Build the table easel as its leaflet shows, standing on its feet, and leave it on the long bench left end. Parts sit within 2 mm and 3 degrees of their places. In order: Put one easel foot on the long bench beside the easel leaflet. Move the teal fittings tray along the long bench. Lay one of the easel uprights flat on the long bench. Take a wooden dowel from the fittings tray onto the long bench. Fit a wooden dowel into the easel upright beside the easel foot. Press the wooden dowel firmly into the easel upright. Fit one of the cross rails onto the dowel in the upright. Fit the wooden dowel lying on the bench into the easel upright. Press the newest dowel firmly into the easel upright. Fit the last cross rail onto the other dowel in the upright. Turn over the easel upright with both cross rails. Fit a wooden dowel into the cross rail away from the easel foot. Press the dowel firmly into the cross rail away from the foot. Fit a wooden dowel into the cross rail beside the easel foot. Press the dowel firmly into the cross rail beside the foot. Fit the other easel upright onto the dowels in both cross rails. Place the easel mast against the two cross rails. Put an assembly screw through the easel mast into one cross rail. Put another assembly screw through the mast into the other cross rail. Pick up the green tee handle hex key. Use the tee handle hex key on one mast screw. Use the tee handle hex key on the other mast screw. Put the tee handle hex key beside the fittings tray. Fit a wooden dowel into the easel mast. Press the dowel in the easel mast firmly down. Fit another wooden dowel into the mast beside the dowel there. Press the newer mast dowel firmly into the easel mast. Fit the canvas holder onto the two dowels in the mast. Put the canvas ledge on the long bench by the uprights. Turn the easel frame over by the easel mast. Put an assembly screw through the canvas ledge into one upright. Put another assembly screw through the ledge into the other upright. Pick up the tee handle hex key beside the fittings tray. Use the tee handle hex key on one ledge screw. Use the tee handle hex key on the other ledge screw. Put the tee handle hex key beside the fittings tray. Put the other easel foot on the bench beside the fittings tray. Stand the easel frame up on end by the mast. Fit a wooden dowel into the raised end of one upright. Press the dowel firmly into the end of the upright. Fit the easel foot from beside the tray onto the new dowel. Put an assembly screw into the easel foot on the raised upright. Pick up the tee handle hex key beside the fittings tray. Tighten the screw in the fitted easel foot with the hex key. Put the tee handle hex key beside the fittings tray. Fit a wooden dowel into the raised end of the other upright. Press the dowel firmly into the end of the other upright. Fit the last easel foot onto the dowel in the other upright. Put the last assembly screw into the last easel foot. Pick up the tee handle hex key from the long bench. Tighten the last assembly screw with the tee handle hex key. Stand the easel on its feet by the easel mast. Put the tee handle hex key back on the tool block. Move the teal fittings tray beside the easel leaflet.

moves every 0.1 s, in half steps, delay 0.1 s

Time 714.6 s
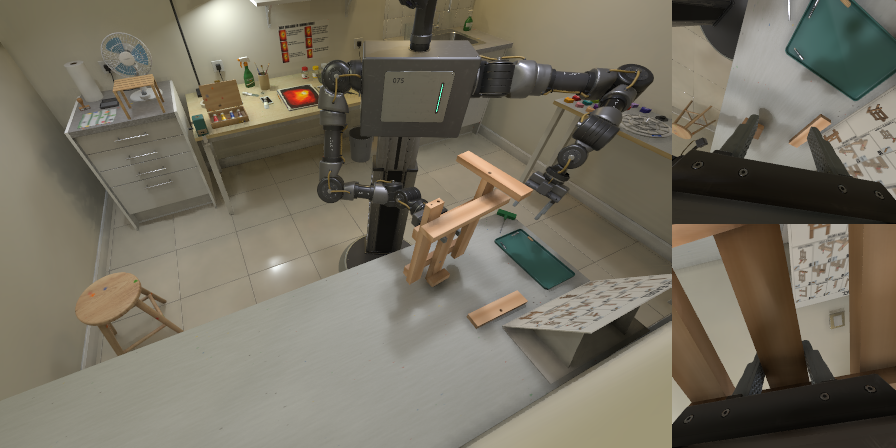C546 R588679405550499413587500550048e492684474 L660691438465593486559510420069e723601489

Re500500502 L515622521485548505500e495528481
L515620521485548505500e489536472
L512622524486548508500e486546463
L510622524486544508500
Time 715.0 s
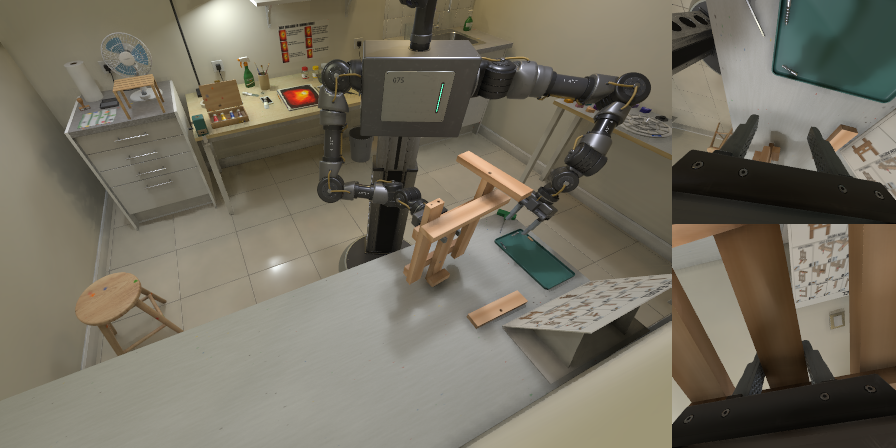C546 R588679405550499413587500550048e492684474 L663713442457590490531504405069e721607483

L507612518489532504500
L501592506493520503500
L499566504498510502500
L498540500
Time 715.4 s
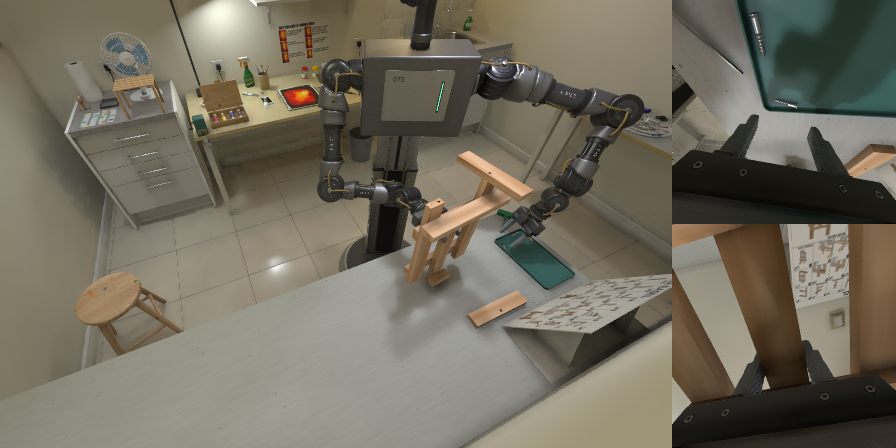C546 R588679405550499413587500550048e492684474 L664732445453588493515500401069e717617475

hold
L498506498
hold
hold
hold
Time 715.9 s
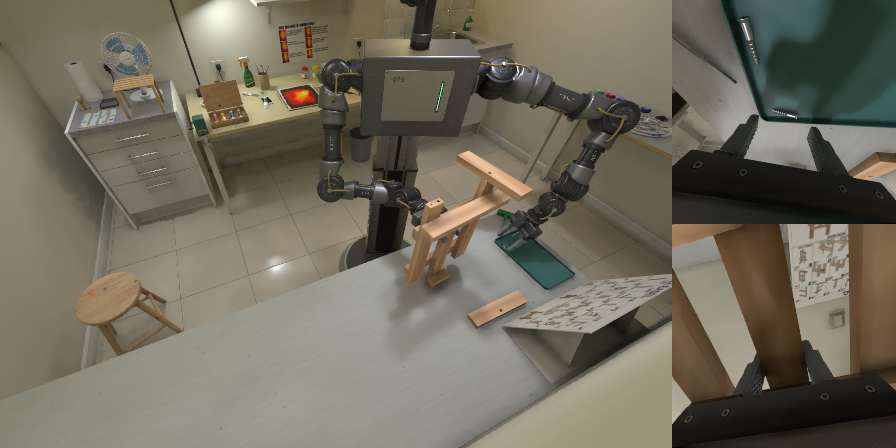C546 R588679405550499413587500550048e492684474 L664735444454588493515500401069e716619473

L500500500500500500460
L500500500500500500460
L500500500500500500460
L500500500500500500460
L500500500500500500460
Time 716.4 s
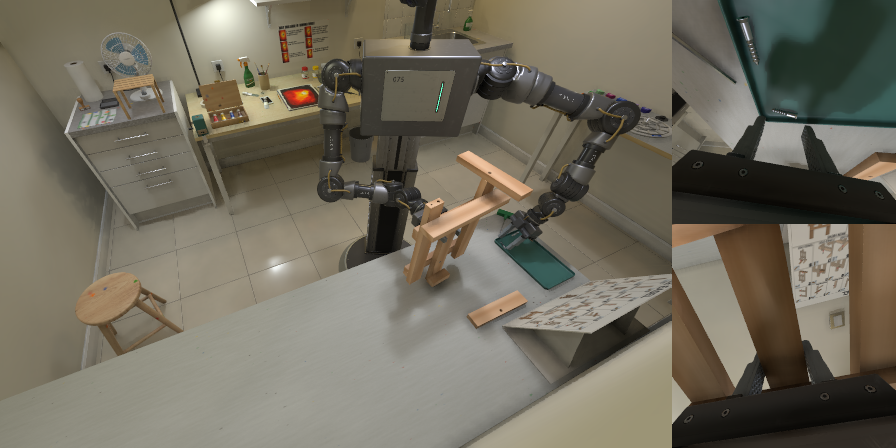C546 R588679405550499413587500550048e492684474 L664735444454588493515500401037e716619474

L500500500500500500471
hold
hold
hold
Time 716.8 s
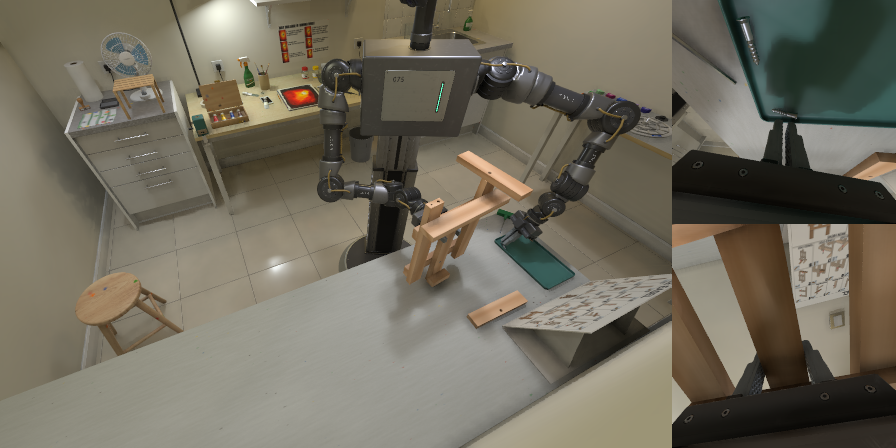C546 R588679405550499413587500550048e492684474 L664735445454588493515500401006e716619474

hold
L500504498500500500494
L500508498
L500512500
L502514502
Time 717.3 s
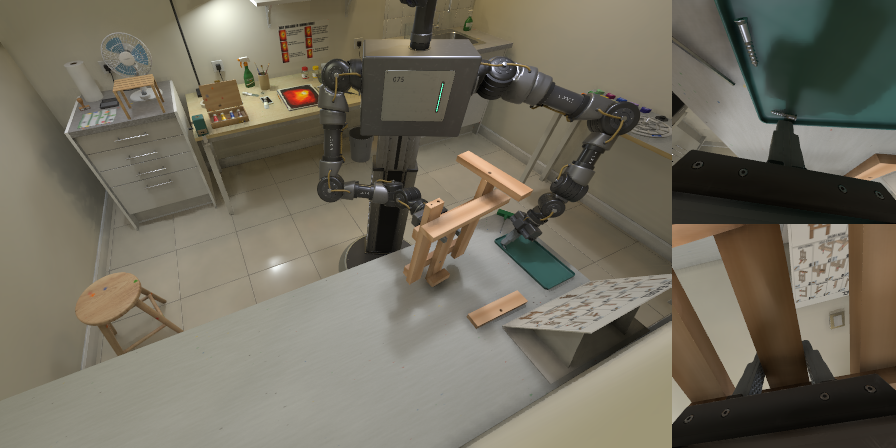C546 R588679405550499413587500550048e492684474 L664736444453588493515500401000e716619473

L502512500
L502508498
hold
L502502500
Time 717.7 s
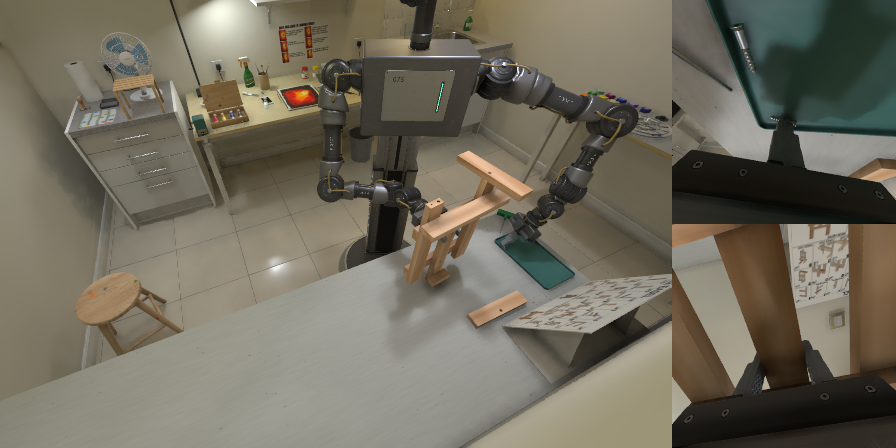C546 R588679405550499413587500550048e492684474 L664738445453588493515500401000e715621472

L504502501
L508504501
L510504502
L510504502
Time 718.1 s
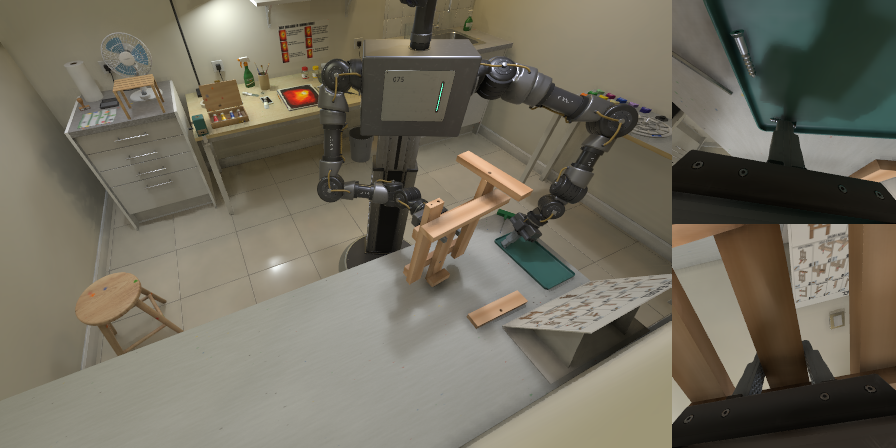C546 R588679405550499413587500550048e492684474 L665738445453588493515500401000e716620473

L512504502
L512504502
L512502502
L512502502
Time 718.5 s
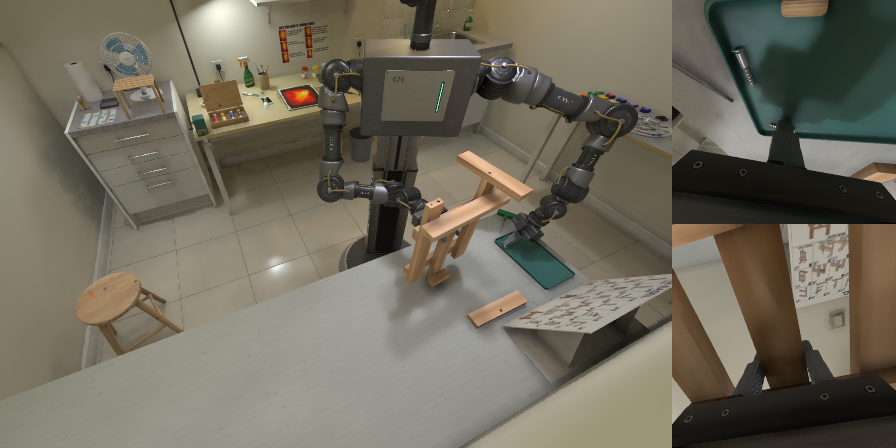C546 R588679405550499413587500550048e492684474 L668739445453588493515500401000e716621473

L510502500
L506502499
hold
L500498500
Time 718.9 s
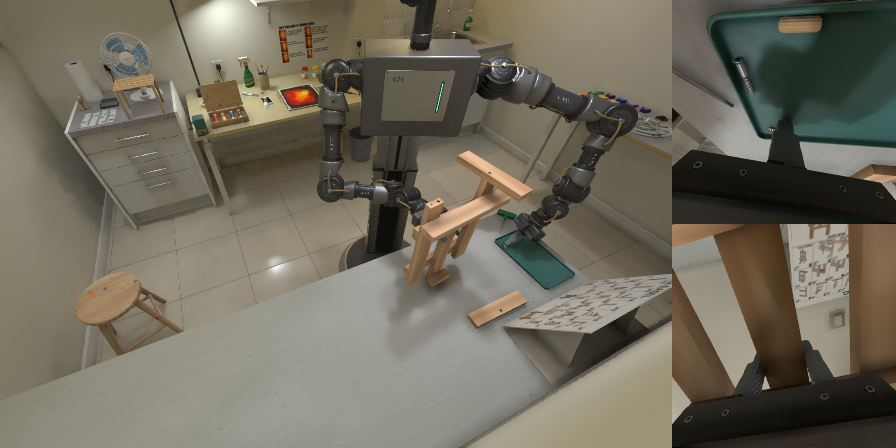C546 R588679405550499413587500550048e492684474 L669739446453588493515500401000e716621474

L500492500
L500486500
L500476498
L500466498
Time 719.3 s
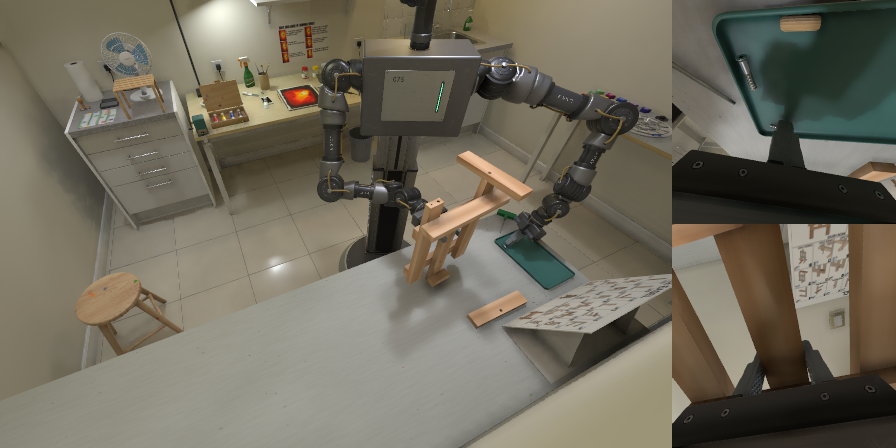C546 R588679405550499413587500550048e492684474 L669737446454588493515500401000e717619475

L500464500
L500470500
hold
hold
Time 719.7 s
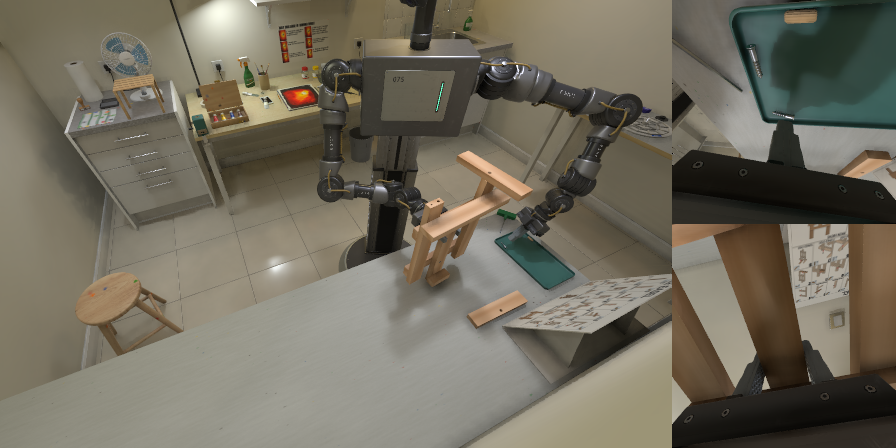C546 R588679405550499413587500550048e492684474 L669731446454588493515500401000e719615478

L500500500
hold
hold
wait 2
L498500500500508498515
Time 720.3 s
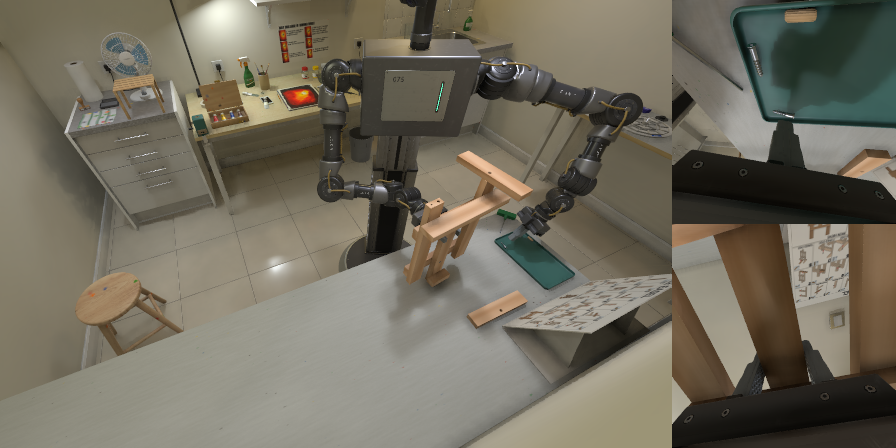C546 R588679405550499413587500550048e492684474 L669731446453588493515500401000e719615478

L496498501500520498500
L494498501500542500500
L493498505500558500500
L491498505500568500500
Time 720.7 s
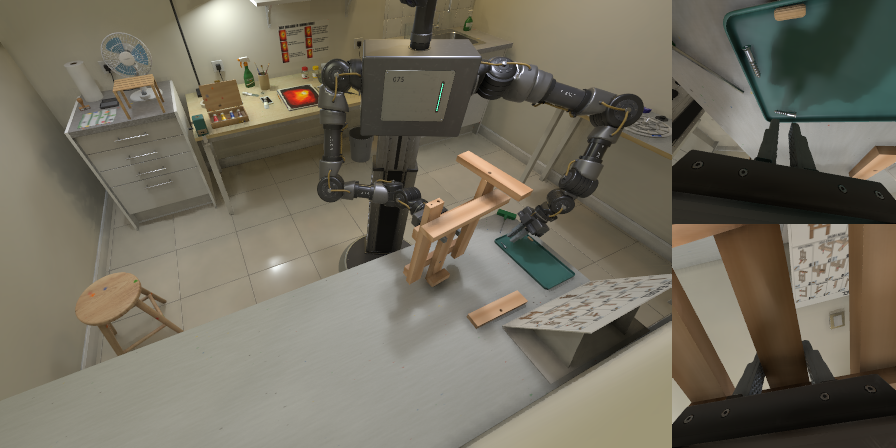C546 R588679405550499413587500550048e492684474 L669731446454589499501500400015e718615476

L491498506500574498500
L491498506500576498500
L493498507500578498500
L495498505500578498500e462514440
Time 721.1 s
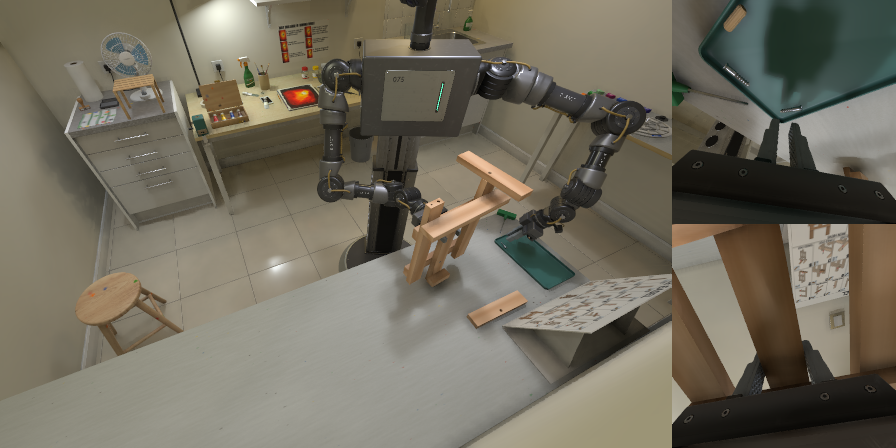C546 R588679405550499413587500550048e492684474 L667730447459589521454499411015e713617464

L497498506500576498500
L495498505502576500500
L495500503500572498500
L498508502500562498500e458514452
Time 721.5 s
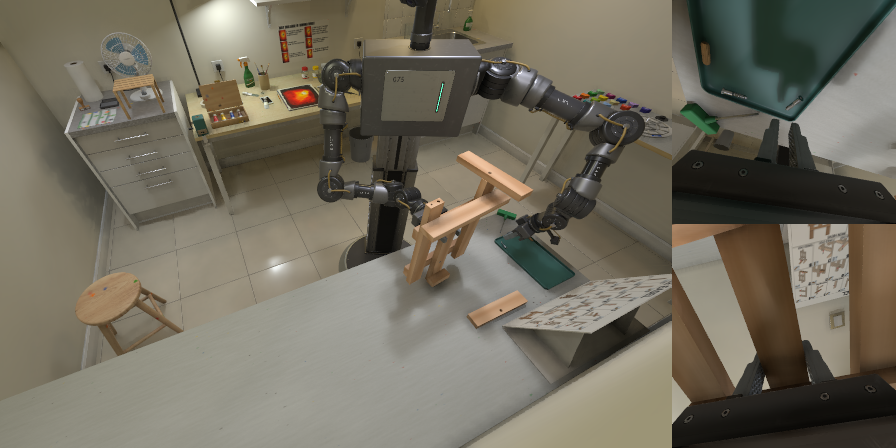C546 R588679405550499413587500550048e492684474 L666730448475589538415500447015e705618453

L498516500500550498500e465522467
L500526500500532500500e472526477
L498530500500518500500
L498522502
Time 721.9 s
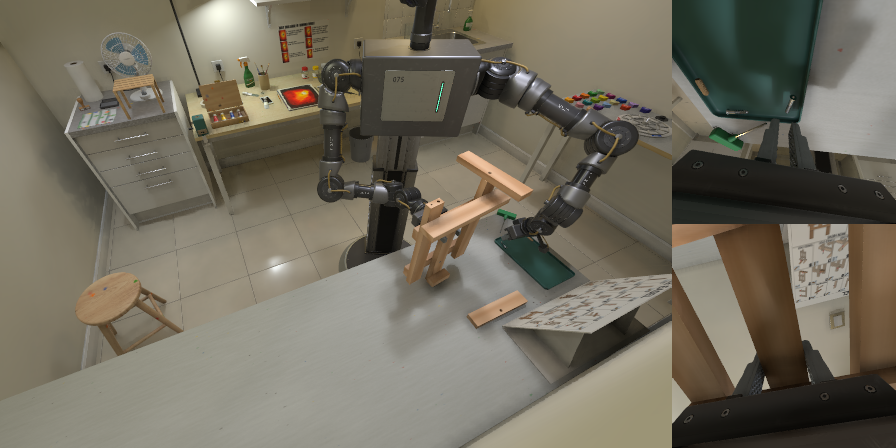C546 R588679405550499413587500550048e492684474 L666733449491589545402500481015e697623444

L498510500
hold
hold
hold
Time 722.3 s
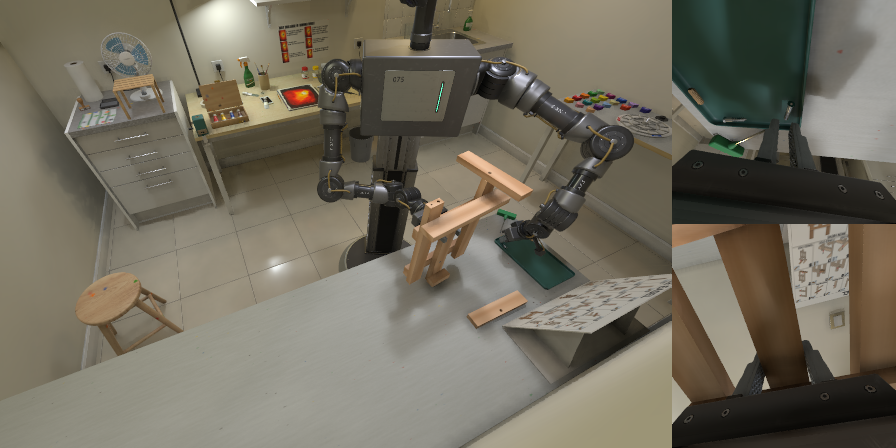C546 R588679405550499413587500550048e492684474 L666735449492589545401500483015e696624444

L502504500500498500500
L502510498
L502516498500498500500
L502518498500498500500
L502516498
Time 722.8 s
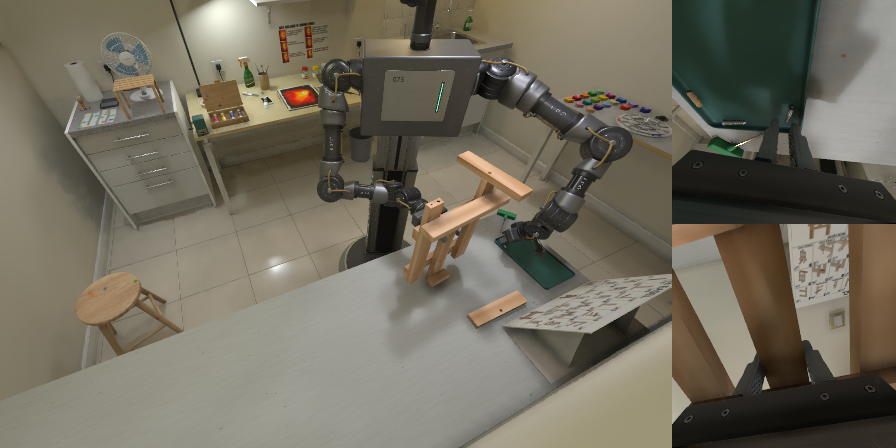C546 R588679405550499413587500550048e492684474 L666737448492589545402500482015e696625444

L500510498
L500506500
L500502500
hold
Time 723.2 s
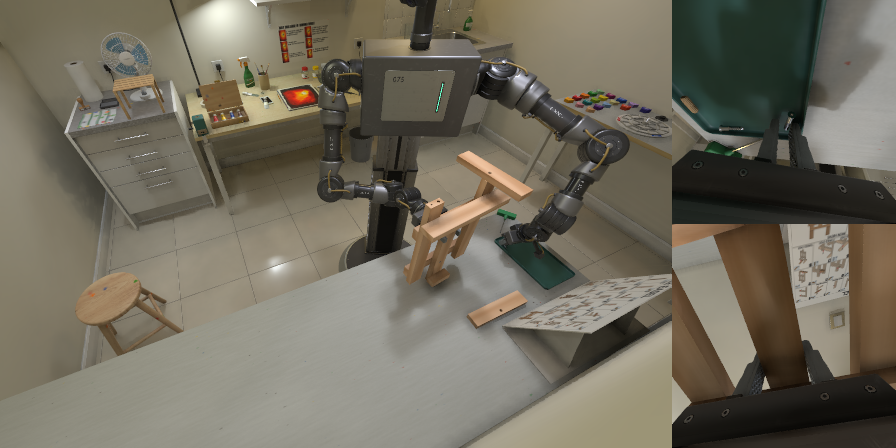C546 R588679405550499413587500550048e492684474 L666739448492589545402500481015e695627444

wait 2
L502500500
L504500501
L506500501
L506500501
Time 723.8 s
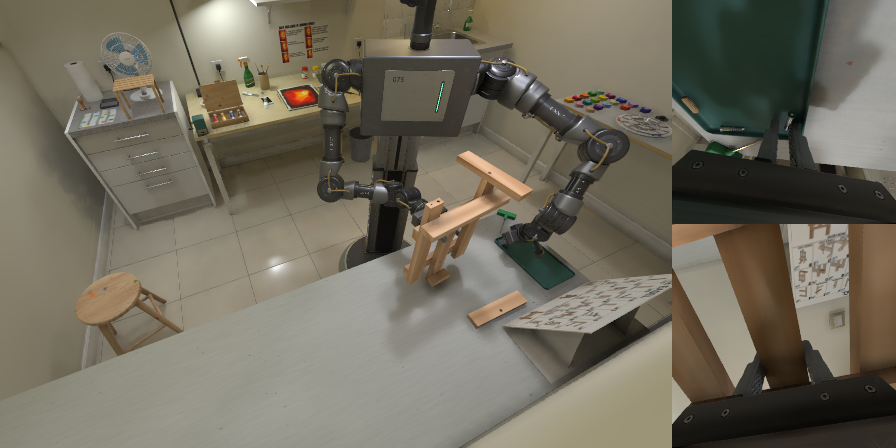C546 R588679405550499413587500550048e492684474 L667739448492589545402500481015e695627444

L505500497
L502500490
L499500486
L499500484
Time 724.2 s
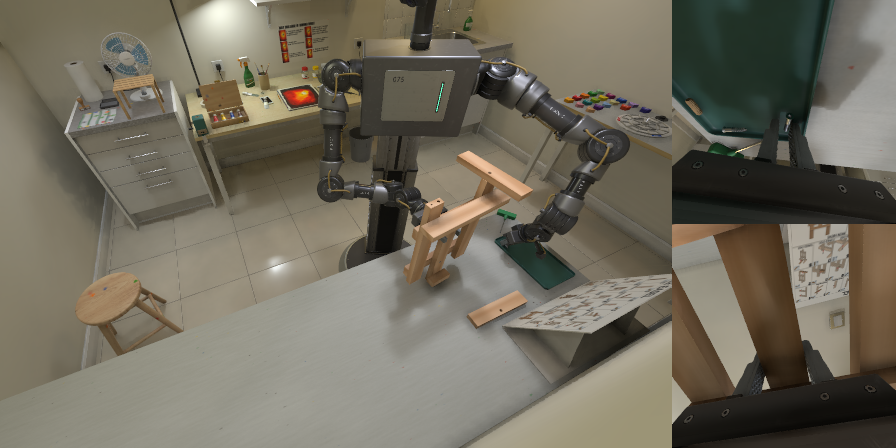C546 R588679405550499413587500550048e492684474 L668739447492589545402500481015e695627444

L500500488
L501502492
hold
L500500498
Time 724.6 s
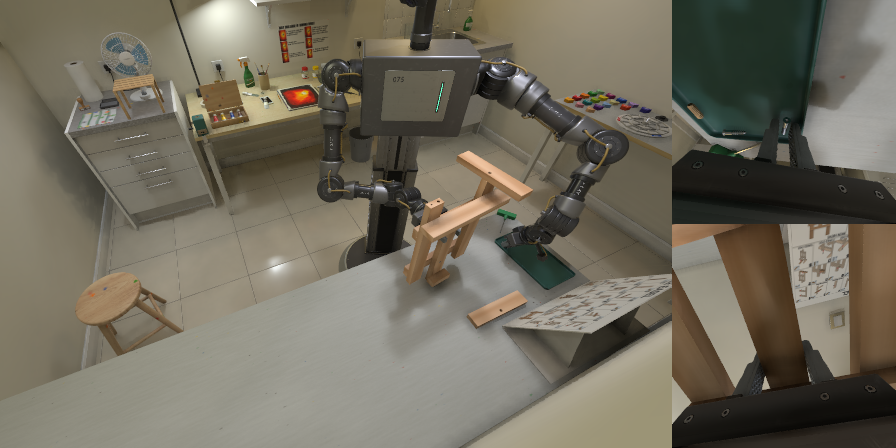C546 R588679405550499413587500550048e492684474 L668739445492589545402500481015e694627443

hold
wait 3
L500500500500500500485
hold
hold
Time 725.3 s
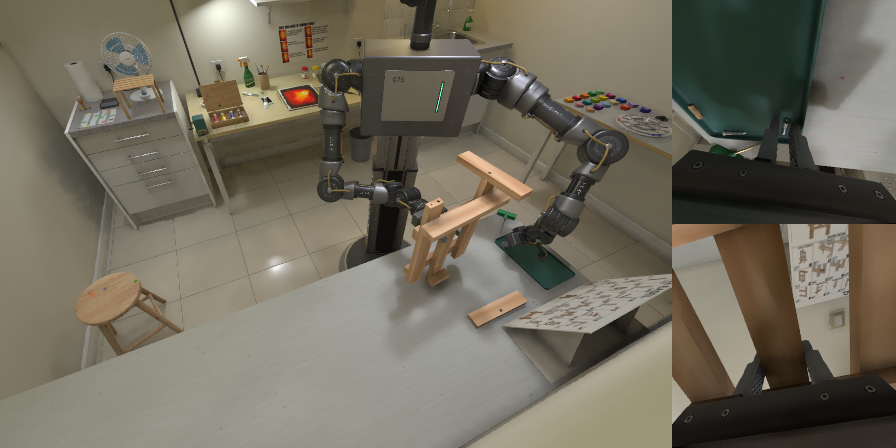C546 R588679405550499413587500550048e492684474 L668739445492589545402500481015e694627443

hold
hold
hold
L500494500
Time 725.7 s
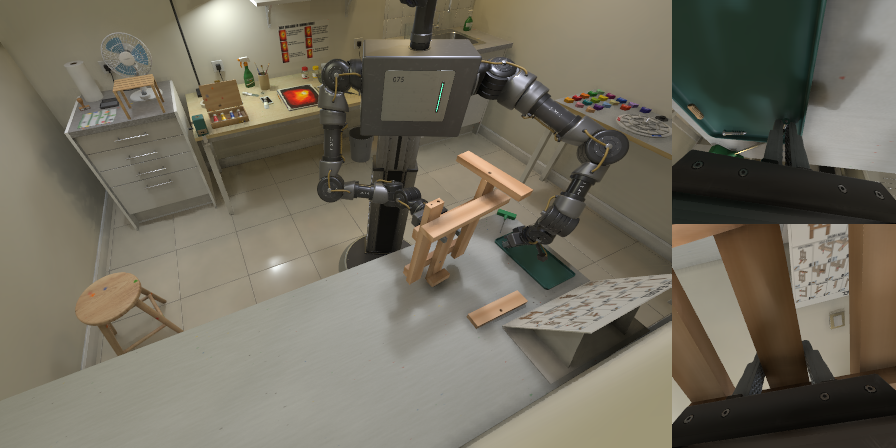C546 R588679405550499413587500550048e492684474 L668739445492589545402500481006e694627443

L500484500
L498462498498502502500
L497436491495506505500
L495410485488512510500
